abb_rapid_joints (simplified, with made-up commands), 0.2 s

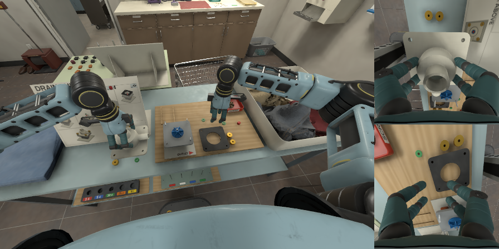R joints 87 51 -89 105 88 -89 -112, 465 -197 141, -1 1 -100, -97 24 1, 38, tips 18 -27 131, 19 27 131, -19 27 131, -19 -27 131. L joints 80 55 -77 124 87 -97 -112, 390 177 171, 0 0 -100, 100 0 0, 60, tips 19 38 125, 19 -38 125, -19 -38 123, -19 38 123. Torso joints 713. Base. Head -9 54. Camera 126 -11 582, 57 -9 -82, -15 -99 0
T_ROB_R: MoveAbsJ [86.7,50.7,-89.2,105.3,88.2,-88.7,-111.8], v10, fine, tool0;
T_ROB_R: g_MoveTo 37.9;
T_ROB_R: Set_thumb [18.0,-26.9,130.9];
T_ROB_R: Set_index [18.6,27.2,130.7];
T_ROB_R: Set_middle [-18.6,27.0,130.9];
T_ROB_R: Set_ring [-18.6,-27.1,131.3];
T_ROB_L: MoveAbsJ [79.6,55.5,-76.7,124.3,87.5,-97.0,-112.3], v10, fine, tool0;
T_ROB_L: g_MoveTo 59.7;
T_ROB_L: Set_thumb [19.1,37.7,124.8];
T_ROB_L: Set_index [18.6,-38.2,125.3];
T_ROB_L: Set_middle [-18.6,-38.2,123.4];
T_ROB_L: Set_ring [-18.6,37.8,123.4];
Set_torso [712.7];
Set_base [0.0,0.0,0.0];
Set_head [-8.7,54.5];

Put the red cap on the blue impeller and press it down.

T_ROB_R: MoveAbsJ [84.3,59.3,-89.6,101.8,86.2,-86.5,-130.2], v300, fine, tool0;
T_ROB_R: g_MoveTo 38.1;
T_ROB_R: Set_thumb [18.0,-27.1,130.9];
T_ROB_R: Set_index [18.6,27.2,130.6];
T_ROB_R: Set_middle [-18.6,27.0,130.6];
T_ROB_R: Set_ring [-18.6,-26.7,131.2];
T_ROB_L: MoveAbsJ [79.7,55.4,-76.7,124.3,87.5,-97.1,-112.2], v10, fine, tool0;
T_ROB_L: g_MoveTo 44.4;
T_ROB_L: Set_thumb [18.0,20.3,121.4];
T_ROB_L: Set_index [18.6,-9.2,115.7];
T_ROB_L: Set_middle [-18.6,-9.2,115.2];
T_ROB_L: Set_ring [-19.6,8.8,114.4];
